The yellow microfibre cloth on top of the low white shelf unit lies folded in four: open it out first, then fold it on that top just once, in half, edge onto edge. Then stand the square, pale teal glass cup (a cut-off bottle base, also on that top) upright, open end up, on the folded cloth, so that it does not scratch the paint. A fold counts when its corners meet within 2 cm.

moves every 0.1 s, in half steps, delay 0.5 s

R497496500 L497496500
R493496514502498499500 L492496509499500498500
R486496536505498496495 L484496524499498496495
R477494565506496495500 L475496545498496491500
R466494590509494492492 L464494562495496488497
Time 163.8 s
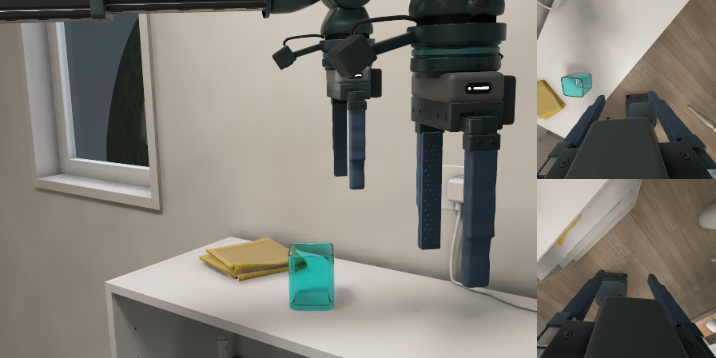C512 R535544364500600500511500401080e510481362 L525544450500600500512500401080e500481447

R462494603511492491500 L459494572497494487500
R461492605511492491489 L457494573497494487497
R463492605511492491500 L460492573494494487500
R463492605511492491497 L460492573494494487497
R462490603511492491500 L459492572497496487500
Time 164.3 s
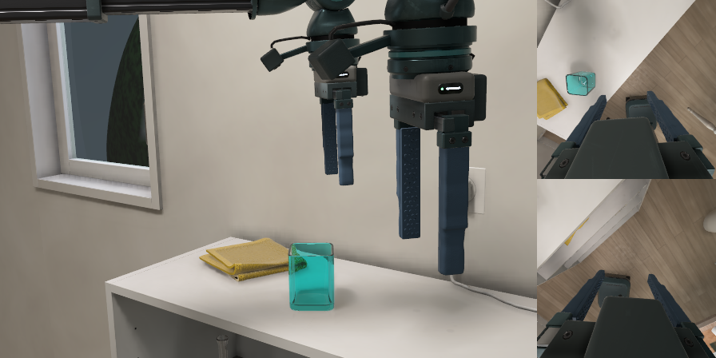C512 R531544377504600504515504401080e504481371 L521544459506600498514497401072e492481456

R462490603512492490496 L459490572497496487496
R462488603512492490500 L459490572495494488500
R462488603511492491497 L460490571495494488497
R462488603511494491500 L460488571494494487500
R462488603511494491497 L459488572494494487497
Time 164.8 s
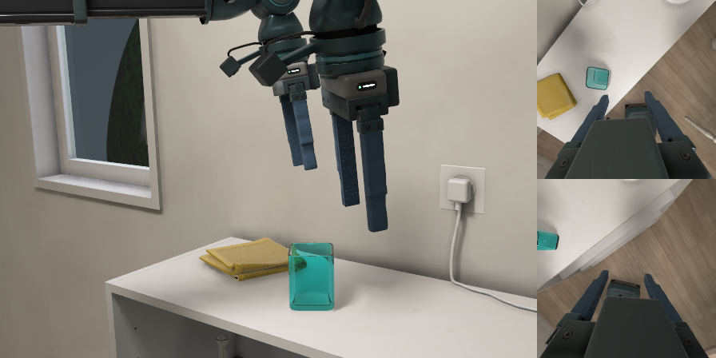C512 R521543406512598514523511403066e490481390 L510543480518598494518491402066e475481475

R462486603512492490500 L459488572495494488500
R464486602511492488497 L460486571495496488497
R464486602509492489500 L460486571495496488500
R462484603509492489497 L460484571495494488497
R464482602511494488500 L460484571494494487500
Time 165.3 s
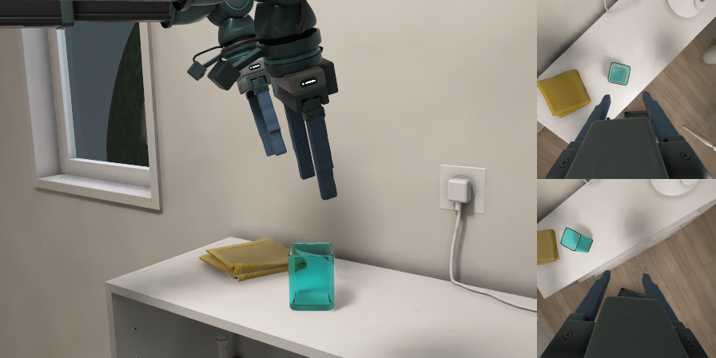C512 R512540435519595524530518406056e478481409 L500540500530595490522483404056e460481494

R462482601511494488496 L459484569494496487496
R462482601509492489500 L459482569495496488500
R462480601509492489497 L459482569495494488497
R462480601511494488500 L460482571494494487500
R462480601511494488497 L460482571492496488497
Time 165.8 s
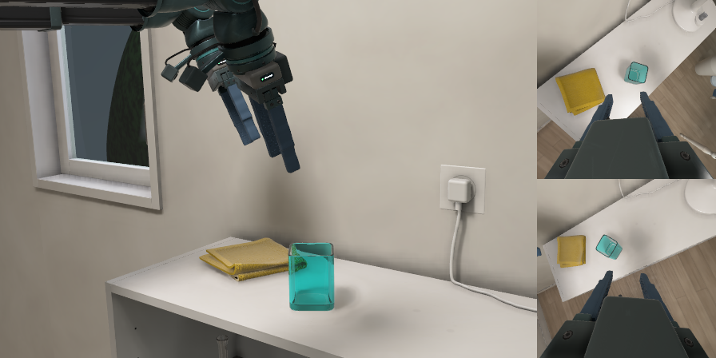C512 R503537464527590534539522411050e466481429 L490537520541590486524475406050e445481512

R462480601509494489500 L461480568492496488500
R465478601508494488497 L461478568495496488497
R464476599508494488500 L461478568495496488500
R462476601508494488497 L459478569492496488497
R462476601508494488500 L459478569492496488500
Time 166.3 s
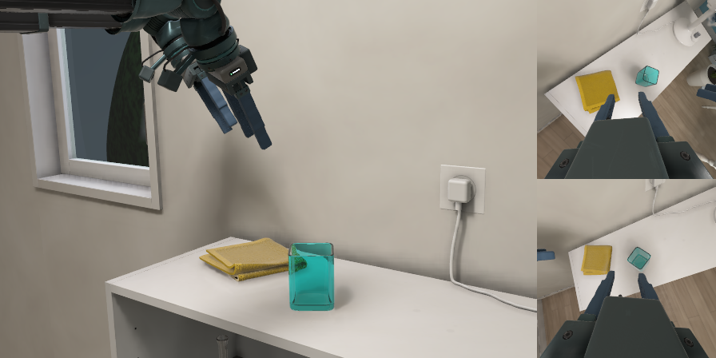C512 R494533493534583543547525415040e455481449 L479534540551584483525466409040e431481532

R462476601510494487497 L462478569492496488497
R462474601510494487500 L462476569492496488500
R464474599508494488497 L461476568492496488497
R463474598508494488500 L459476569492496488500
R463474598508494488500 L461474568492496488500
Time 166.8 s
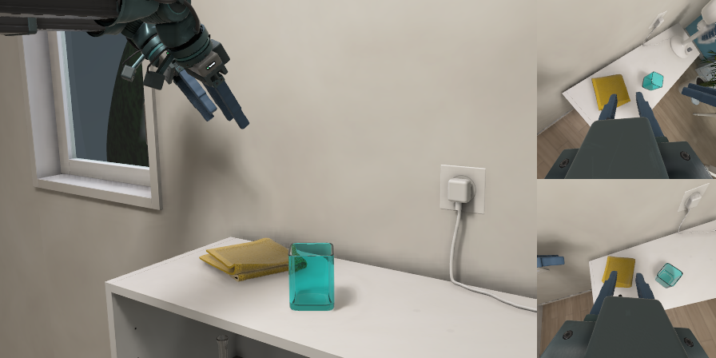C512 R485528522541576551554524420034e444481470 L469529560561577480524458413034e418481551

R468476585508494488500 L466476558494496490500
R474480565506496492500 L474480543496496493500
R484484537505498496500 L484486524499498496500
R493490511503500497497 L492490507499500498497
R499494498502500499497 L497494497500500500497
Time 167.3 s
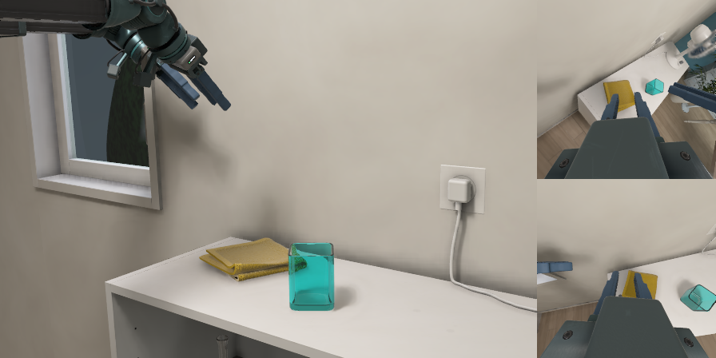C512 R476523550546567558562523425028e434481492 L459524580570568477522449417028e406481571

hold
hold
R499496496500500500497 L499494498500500500497
hold
hold
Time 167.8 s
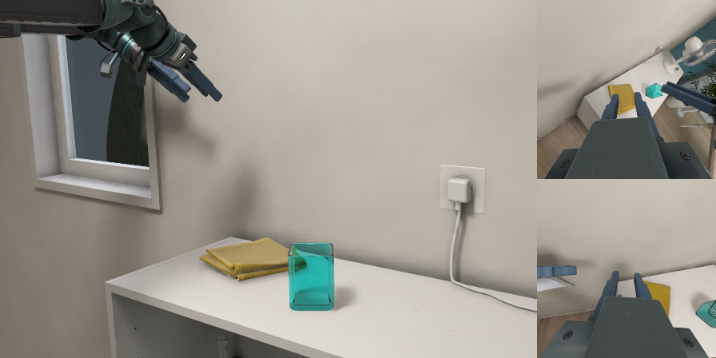C512 R473521560548563561564523426028e431481500 L456522587573565476521446419028e401481578

hold
hold
hold
R496494495
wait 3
R497496497 L497496497
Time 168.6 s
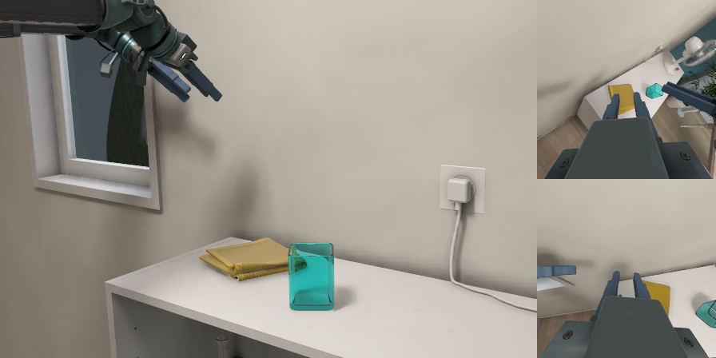C512 R473521560548563561564522426025e431481500 L456522587573565476521446419025e401481578

R497502497e498508501 L497502497e500508503
R497512497e498518501 L497512497e500518503
R497522497e500528503 L497522497e500528503
R499530498e500536503 L499530498e500536503
R500538497e501540504 L499538498e503540503
R499546496e502544506 L499546496e504544502
R499552496e504544507 L499552496e506544500
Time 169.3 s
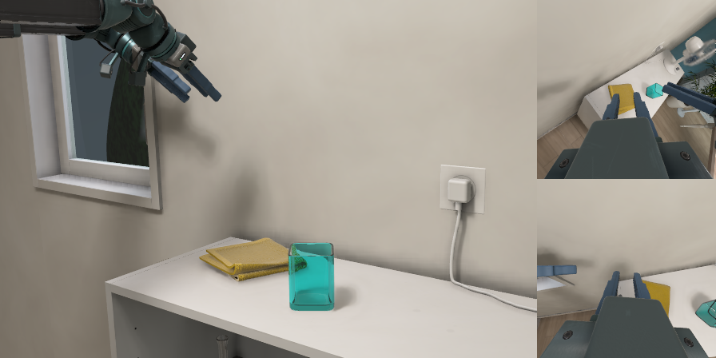C512 R473522560548563561564522427025e431482499 L455523587572565476522446419025e401482578

R497550497e504544507 L497548497e504544502
R499544498e501544504 L499542498e501544504
R497544497e500544503 L499544498e500544503
R497544497e500544503 L497544497e500544503
R497544497e500544503 L497542497e500544503
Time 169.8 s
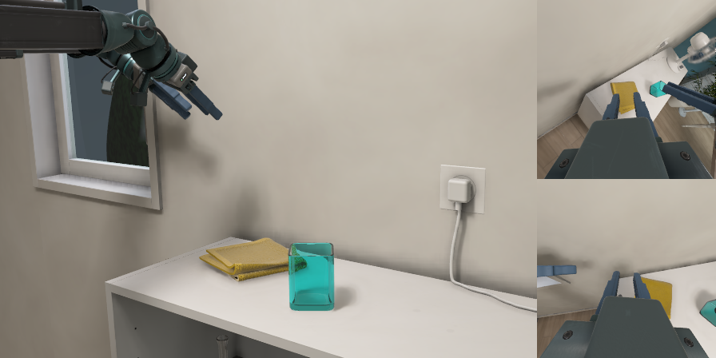C512 R473533559548564561564522426025e431493500 L456534587572566476522446419025e402493577

R499544498e500544503 L497542497e500544503
R499544498e500544503 L499544498e500544503
R497544497e500544503 L499544498e501544504
R497548497e501544504 L497546497e503544503
R497546497e501544504 L497546497e501544502
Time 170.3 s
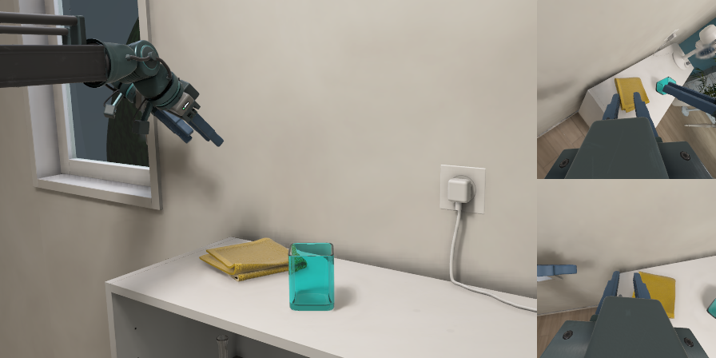C512 R473545559547564560564522426025e431506500 L456547587571566477522447418025e402506578

R499544498e500544503 L497544497e501544502
R500544497e500544503 L499544498e500544503
R500544497e500544503 L499542498e500544503
R497544497e500544503 L499544498e501544502
R497544497e500544503 L497544497e501544502
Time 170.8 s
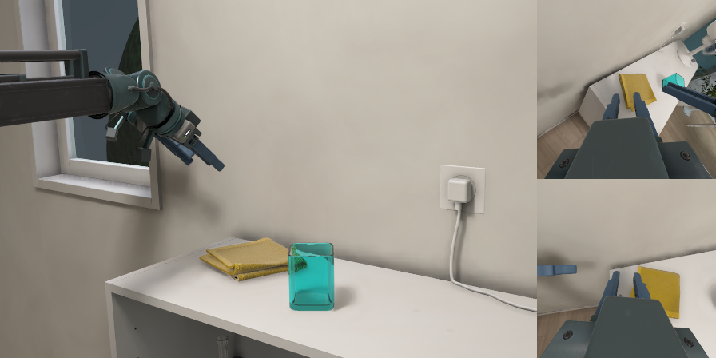C512 R473558560547565560564522426025e431518500 L455559587571566477522447418025e402518578

R497544497e500544503 L499544496e501544502
R499544498e500544503 L499544496e501544502
R499544498e501544504 L499544498e500544503
R499544498e500544503 L499544498e501544504
R497542497e498544501 L499540498e498544504
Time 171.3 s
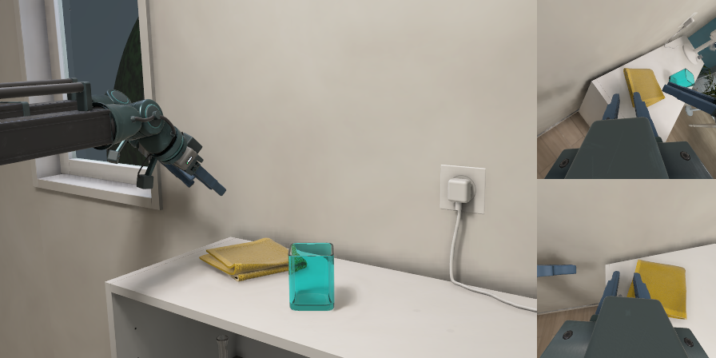C512 R473570560547564560564522426025e431531500 L456572587571566477522447418025e402531578

R497534497e497544497 L497532497e495544504
R497524497e497534497 L497524497e495534504
R499512498502500499500e498520501 L497512497e498520504
Re500508503 L499500498e500508503
hold
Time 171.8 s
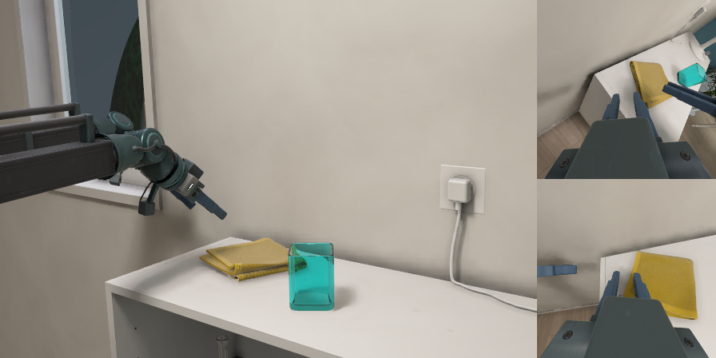C512 R473583560547564560564522426025e431543500 L456584587572566476522447418025e402543578

hold
hold
R497504500494502500500
R497514503486504499500
R495522507479506500500
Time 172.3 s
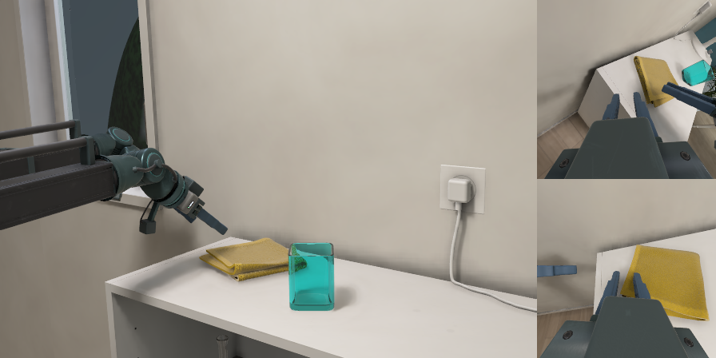C512 R473588560548563561564522427025e431548499 L456589587573565476521446419025e401548578

R494530505474508501500
R494534502470508505500
R497532500470506508500
R499526498477504507500
R499516498484502506500
R497508497491502505500
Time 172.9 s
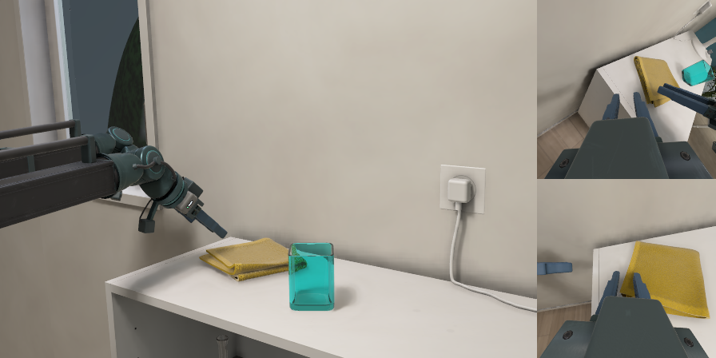C512 R472592561550570552561514422025e429548508 L455589587573565476521446419025e401548578

hold
hold
hold
R499494498502500499475
hold
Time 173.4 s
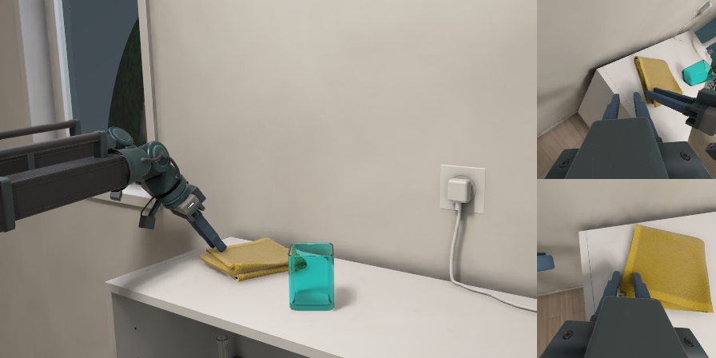C512 R472600561547582533558500418025e432548518 L456589587573565476521446419025e401548578

R499496498500500500500
hold
hold
hold
hold
hold
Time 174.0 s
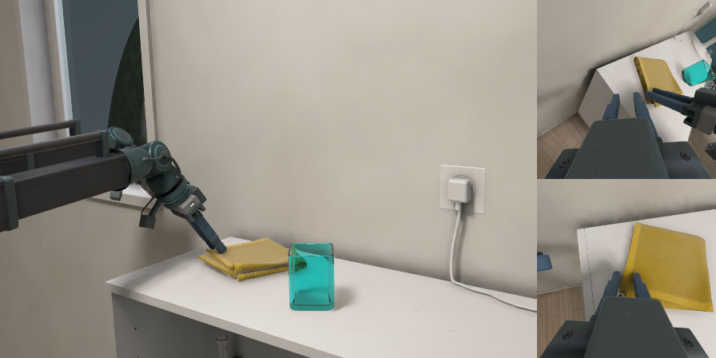C512 R472600561547582533557500418025e432548518 L456589587573565476521446419025e401548578

R499492496504500499500 L499496496
R500484494512498495500 L501496492
R505474490519496494500 L505496485498500501500
R511464485529494497500 L508498475495502504500
R521466482531490502500 L513500463494502508500
R533478477527484513500 L520504449492502509500
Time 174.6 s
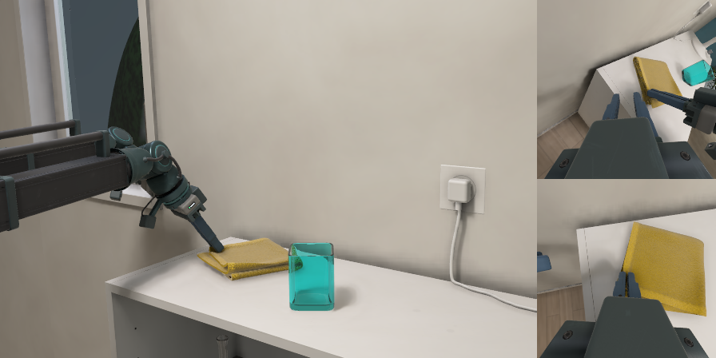C512 R472600561547582533557500418003e432548518 L456589587573565476521446419025e401548578

R545486472523480520500 L525506437491502511500
R551484470520476520500 L528506431489502512500
R553480470520474517500 L527506430488502513500
R556474470520474517500 L527504430488502513500
R552472474520478514500 L525502437489502512500
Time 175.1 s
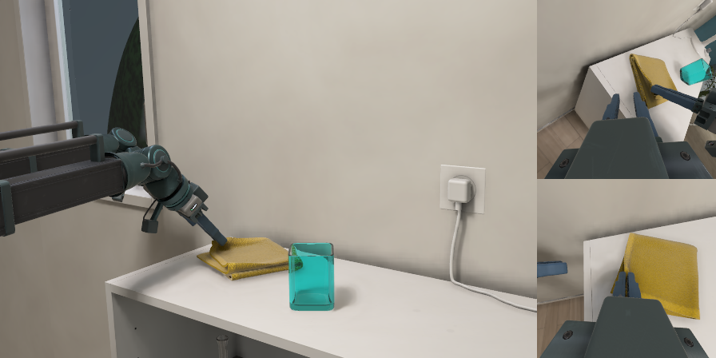C512 R475595558545573552562516423003e438548502 L458591580570566473523444421025e406548573

R538474480515482511500 L519500452492502509500
R521482487510488505500 L511498470
R508488493504494502500 L501496486498500501500
hold
hold
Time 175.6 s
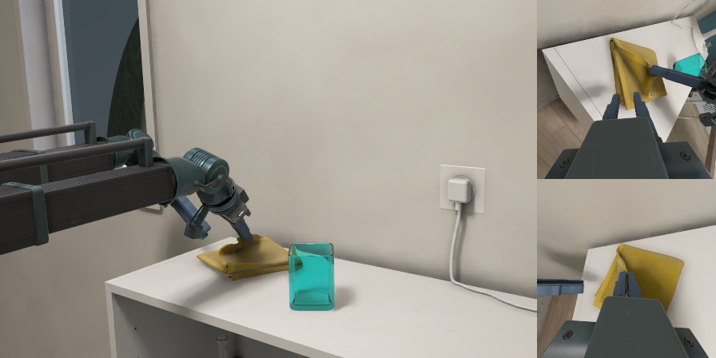C512 R490591550519567572572541443003e465548485 L466593562561571465529439426025e417548561

hold
hold
hold
R497496500501500502500 L499496498
hold
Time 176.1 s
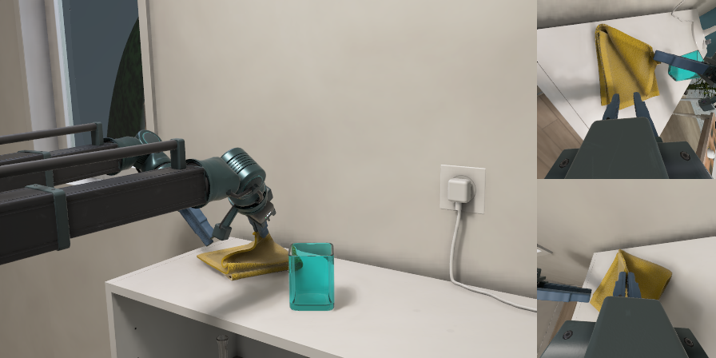C512 R494588548511563577574546451003e471548482 L468594557558572462530438428025e419548558

hold
R497494497
R497488497 L500488497
R499476498e498480501 L500474497e503480503
R499460498e501466502 L497460497e501466504
R497452497e500458500 L497452497e500458503
R497458497e498462501 L497458497e501462504
R499474498e500478503 L499474498e503478503
